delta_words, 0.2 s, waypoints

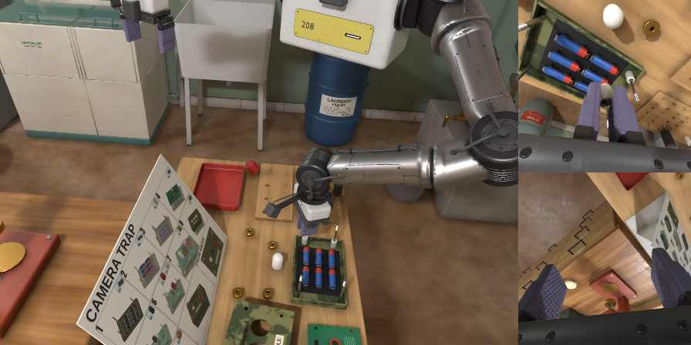R -232 331 872, 0 100 0, 84 0 -55, 94. L 140 670 632, 0 100 1, -27 -1 96, 13. Base. Camera 803, 3 63 78, 100 -4 0

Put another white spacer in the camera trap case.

R right 0 L left 10 up 4 near 61 tipnear 1 ccw 4 close 6 B500500500
